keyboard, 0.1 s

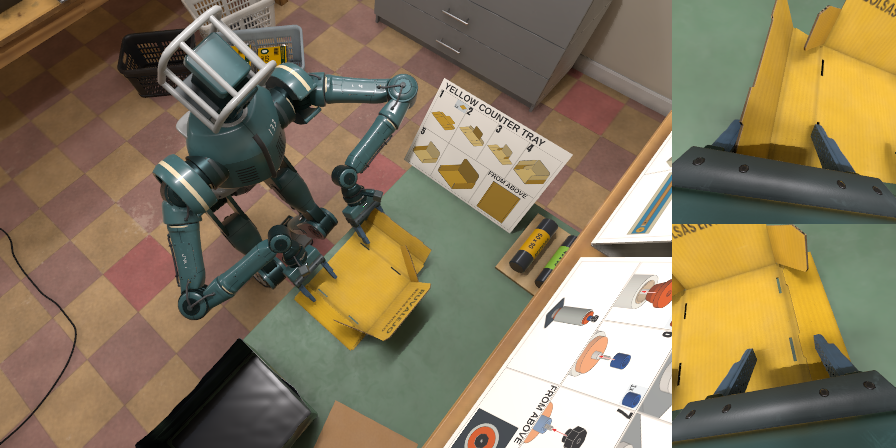R -91 1206 373, 51 76 -41, -68 6 -73, 81. L 71 1207 550, 44 76 -48, -67 -8 -74, 80. Base. Camera 2038, -4 90 43, 100 4 0

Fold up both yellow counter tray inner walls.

R> d2 r8 w2 x1 L> a2 r8 s2 z13
